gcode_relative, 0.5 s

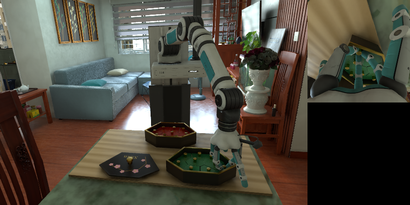R 723 164 58, 0 0 -100, -1 -100 0, 10, tips 0 -12 147, 102 -33 138, 8 11 147, -8 11 147, -101 -33 138. Base. Camera 1360 -49 514, -95 -5 -31, -3 100 -5

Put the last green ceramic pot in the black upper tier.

G91 G1 X0.0 Y0.0 Z0.0 A0.0 B0.0 C0.0 S13.7
M100 (thumb) 0.0 -4.2 1.6
M100 (middle) 3.7 4.3 2.3
M100 (ring) -3.2 3.6 1.5
